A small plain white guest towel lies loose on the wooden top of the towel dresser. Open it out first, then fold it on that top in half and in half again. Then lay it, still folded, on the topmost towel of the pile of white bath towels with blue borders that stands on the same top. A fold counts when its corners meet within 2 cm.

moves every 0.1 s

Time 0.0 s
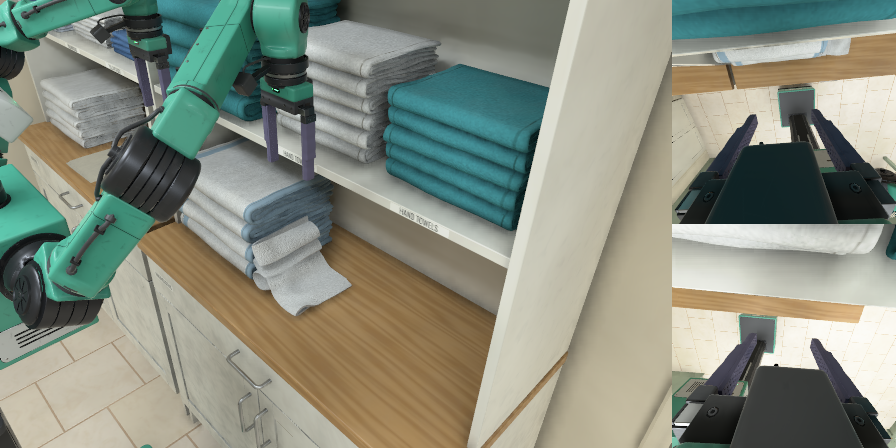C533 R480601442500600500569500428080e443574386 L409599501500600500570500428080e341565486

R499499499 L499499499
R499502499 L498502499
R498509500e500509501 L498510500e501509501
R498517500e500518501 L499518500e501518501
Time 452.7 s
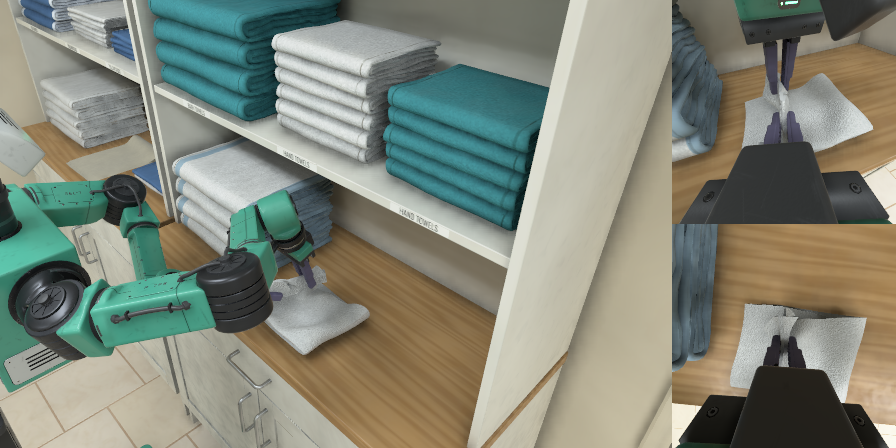C533 R484689475521594525571503429011e463619387 L468688465581540543547500412008e379649499

hold
L497498501500498499518
R502499498500500498500 L497499501499496499500
R502499499499501497500 L497499501499495500500
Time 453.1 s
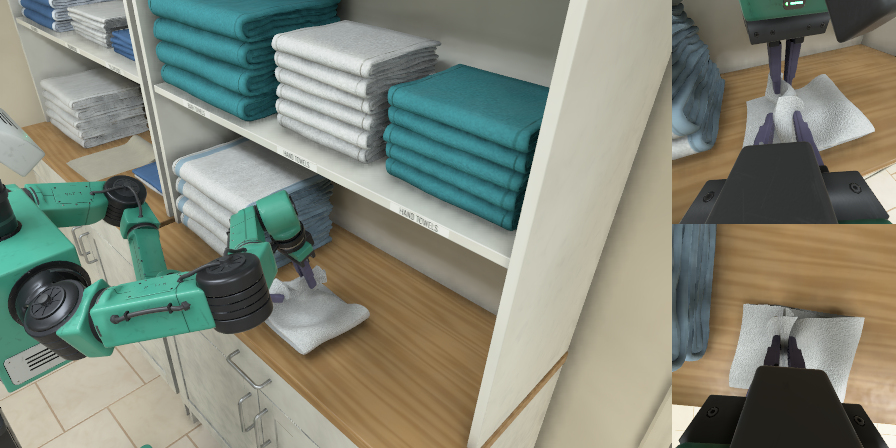C533 R484688475523594525570502429010e463619387 L468688465580540545549499413026e379650498

L496499498
L496499497500498500500
R501499501 L494499495
R504499502500500499500 L492499493
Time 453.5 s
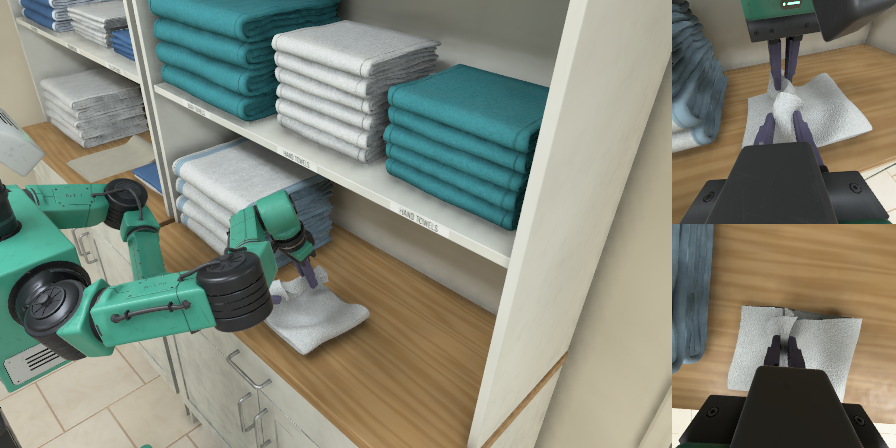C533 R485688475524594524570501429010e463619387 L466688464579540547551499414026e380651497

R506499503501500498500 L493499494
R506499503 L495500497
R504499502501500498500
L499500499
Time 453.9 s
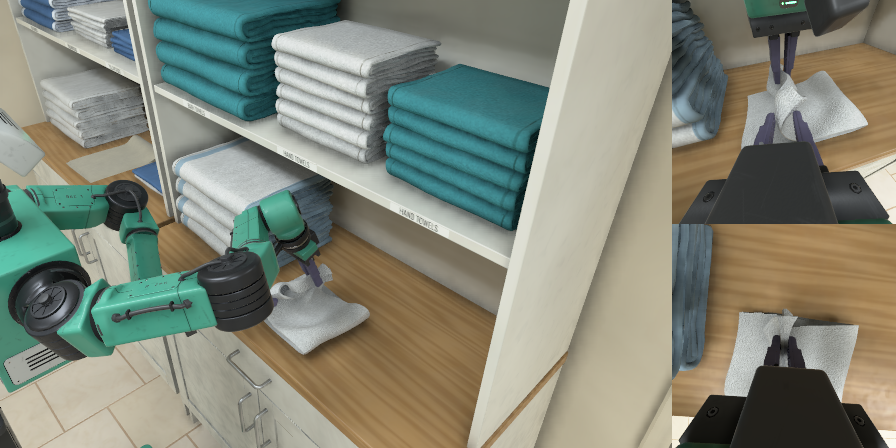C533 R488688477526593526570501429010e463619388 L465688463579540547551500414026e380651496

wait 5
R499499500
hold
hold
L500499503500500500497e500496502
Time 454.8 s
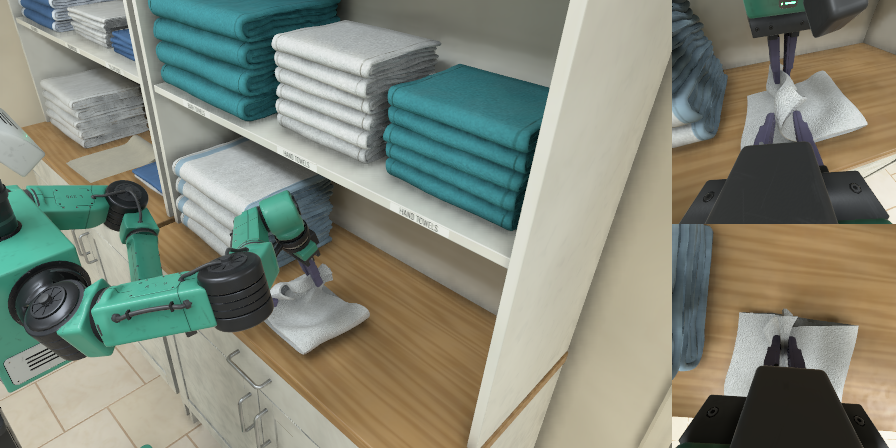C533 R488688476526593526570501429010e463620388 L465688462579540547552500414026e380651496

L501500505500500500508e499494504
L500500505e499496503
L499499504500500500497e498501502
Le498501502
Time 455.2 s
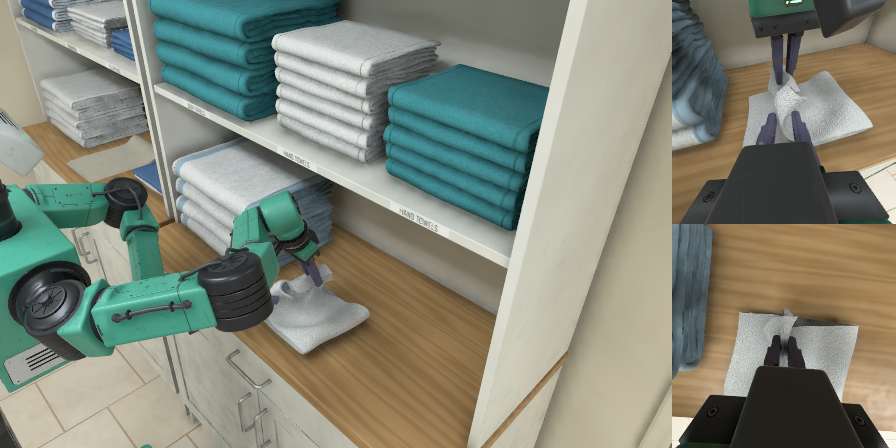C533 R488688477526593526570501429010e463620388 L465688464578541547551500414020e380650497

hold
R499499500500501500500 L498499500500500499497
hold
L499499500500500500497
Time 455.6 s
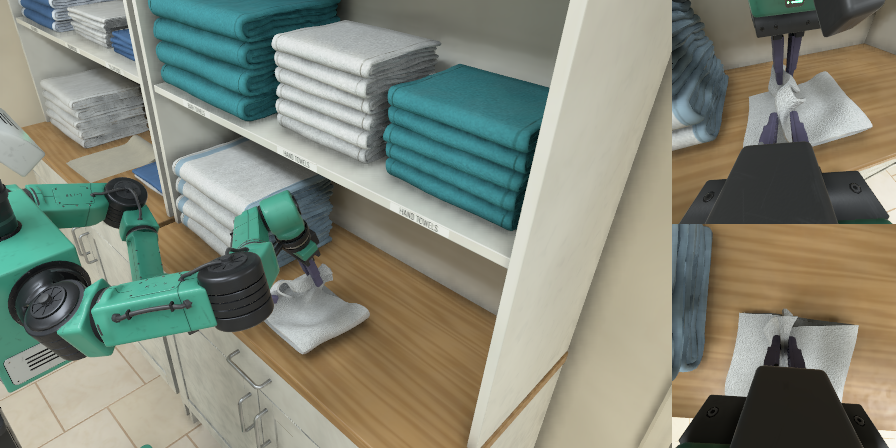C533 R488688477526593526569501428010e463620388 L465688464579540547551499414014e380650497

hold
L499499500500500500497
hold
L499499500500500500497
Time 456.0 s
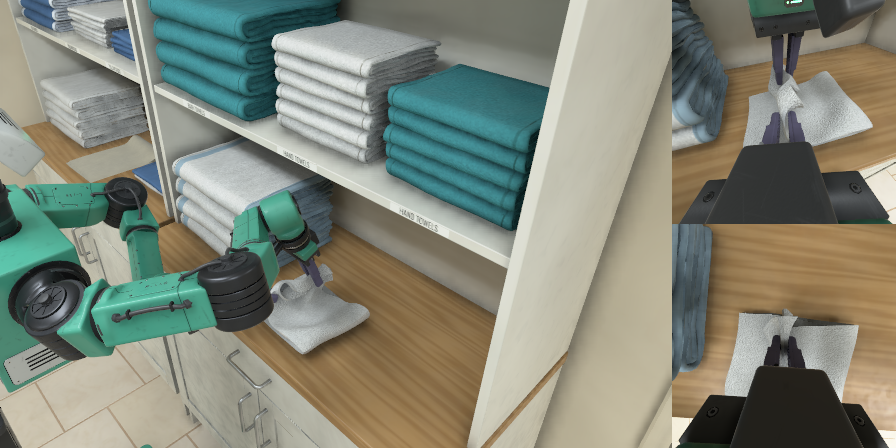C533 R488688477526593526569501428010e463620388 L465688464579540547551499414007e380650497

hold
L499499500500500500497
hold
hold
R499498499 L499498500
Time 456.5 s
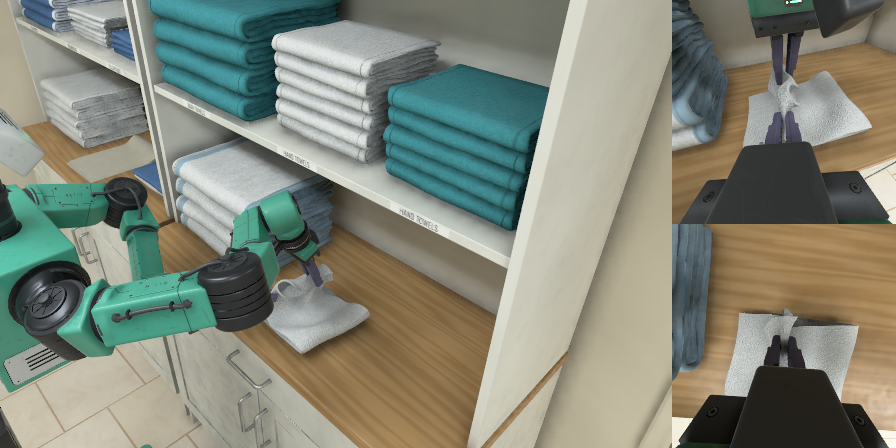C533 R488688477526593526569501428010e463620388 L465688464579540547551500414005e380650497

R503492494501500499500 L503492495
R508485490502500498500 L508485490500500500508
R511483487502500497500 L511483487
R512486486 L511485486
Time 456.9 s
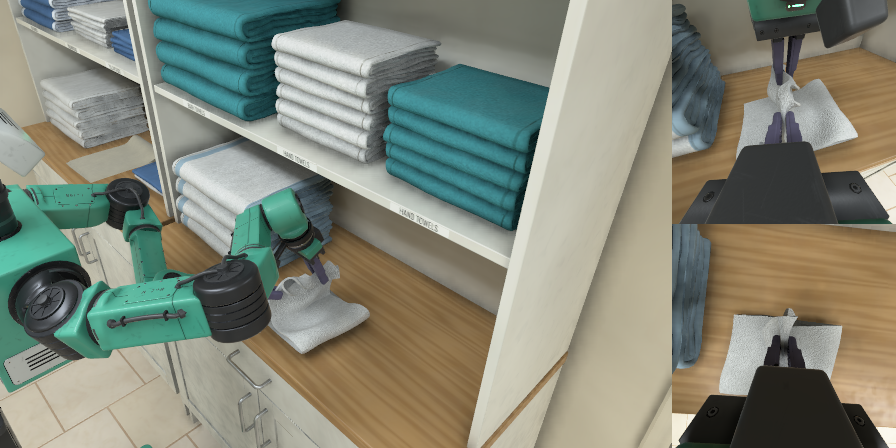C533 R492683472528592529570501428010e463619383 L469683460578541547551500414006e383649494

R512490486501500498500e498498487 L511490487500500499508
R511493487 L511493488
R508497490 L509498490
R505501494499500500500 L505502493e505498492
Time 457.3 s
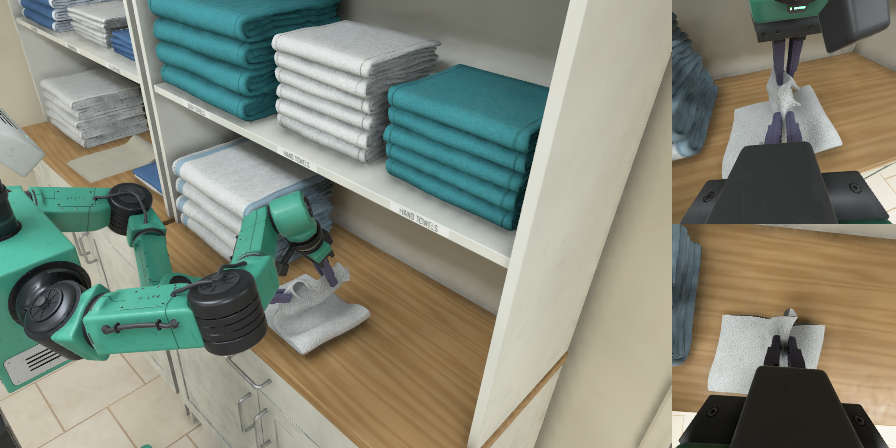C533 R496681467529591529570501428010e462619377 L474681455579540547552500414006e386649489

R499506500498500501500 L499506500
R494510505498500501500 L493509506
R491512508498500501500 L490512509
R490513509 L490513509
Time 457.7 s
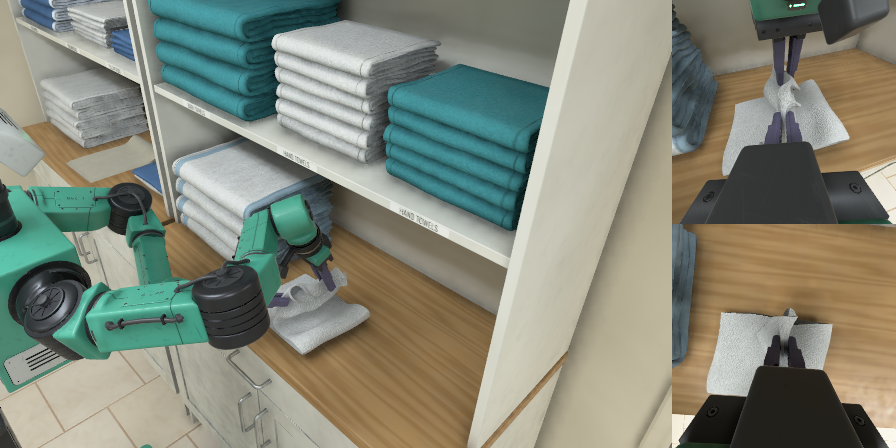C533 R494686470527593527570501428010e463620380 L472686458579540547551499414006e385649490

R490512509499500501500 L491513508
R490512508498500501500 L491512508
R491511508498500501500 L491512508
R492510507499500501500 L491511508
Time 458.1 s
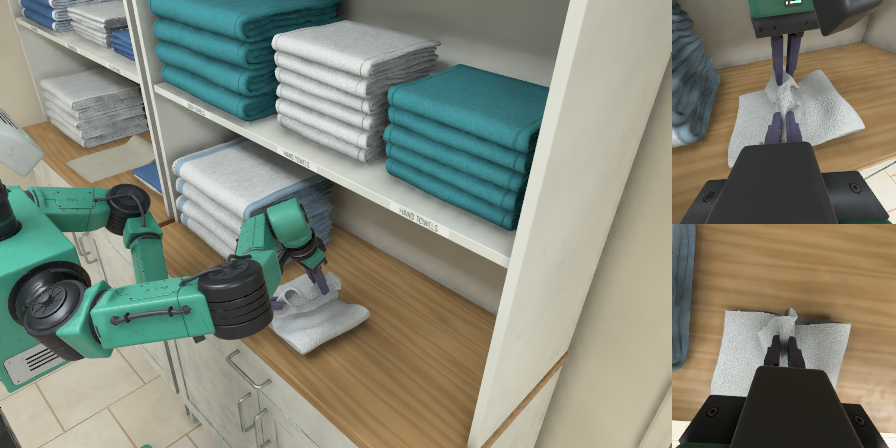C533 R491692473525594525570500428010e464621385 L468691461579540547551499414006e382652493

R494506504 L494506505
hold
L499500499
hold
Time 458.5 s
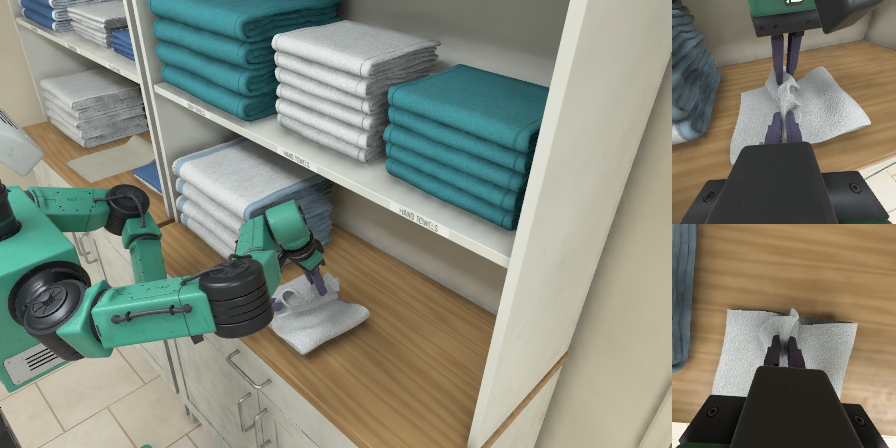C533 R490693474525594525570501428010e464621386 L468692462579540547551499414006e381653494

hold
R499499501499500500500
R501495499500500500500 L500495499
R504486494501500498500 L503486495e505492497
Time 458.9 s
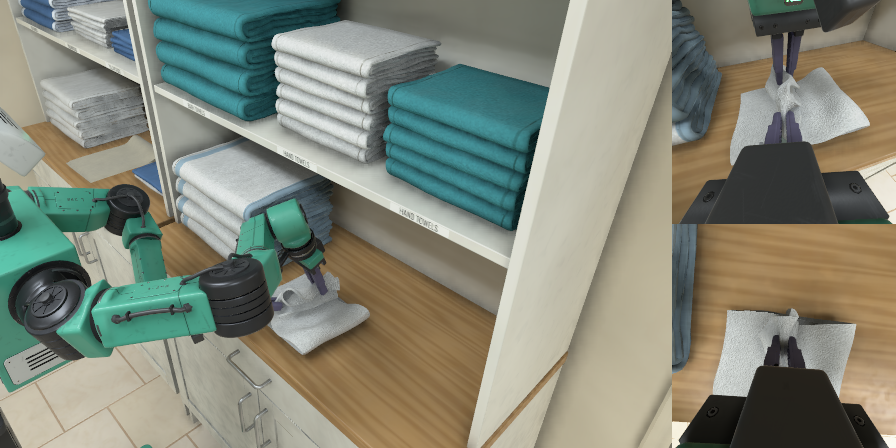C533 R491691474525594525569501428010e464621386 L468691461579540547551499414006e382653494

R507479490502500497500 L506478491e507490495
R508476488503500497500 L507476489e507490494
R509476488503500497500 L508476488500502499500
R510477488503500496500 L510477488501504499500
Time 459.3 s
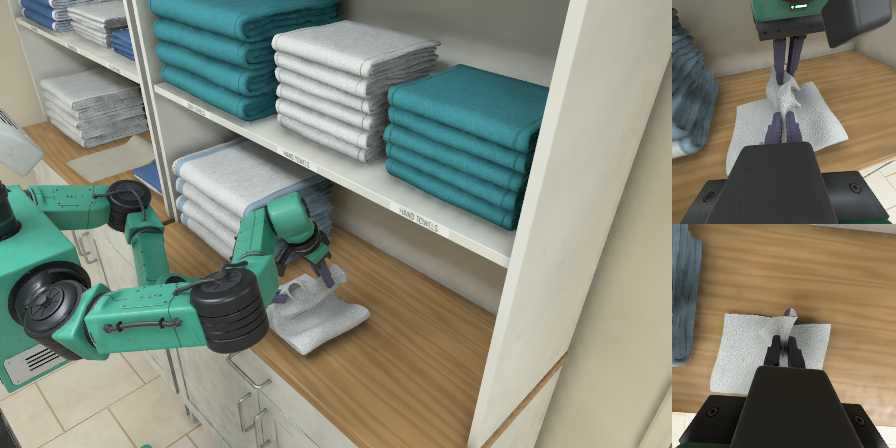C533 R495682468529591529570501428010e463620379 L472682457580540545550499413006e385648491

R512479487503500496500 L512478487501505498500
R512480486503500496500 L512479486501506498500
R512481486503500497500 L512481486501507498500
R512483486502500497500e496499486 L512483486500506498500e504490497
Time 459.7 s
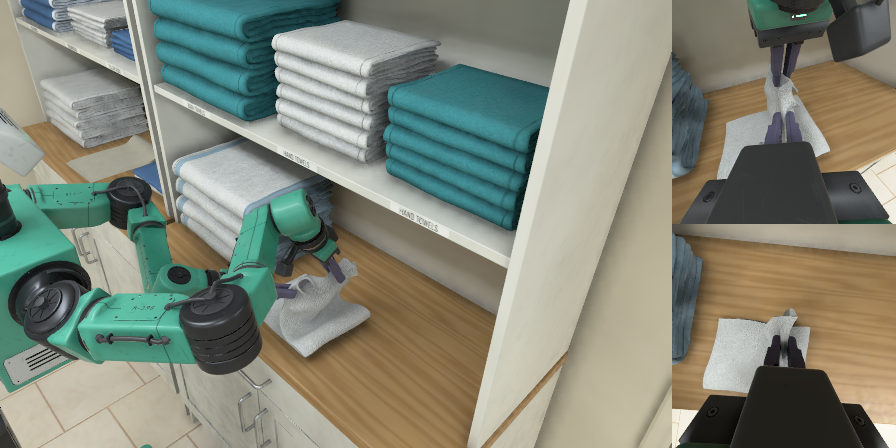C533 R501674463533588534570502428010e461621371 L478674451584537539542500409006e387645489

R511487487502500497500e496499489 L511487487500505499500
R508492490 L508492490500504500500
R503498495 L503498496
R496505504498500501500 L496505503500499500500
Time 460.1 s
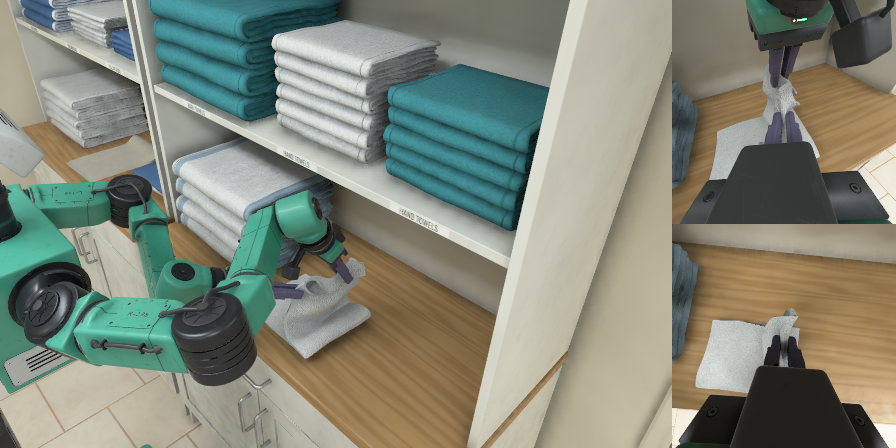C533 R504672459534587535570501428010e460621367 L481671448586537536538500408006e388643487

R490512510497500502500 L490512509499497500500
R488515512497500502500 L487515513499496501500
R487515512497500502500 L487515513500495501500
R487514512498500502500 L487515511500495501500
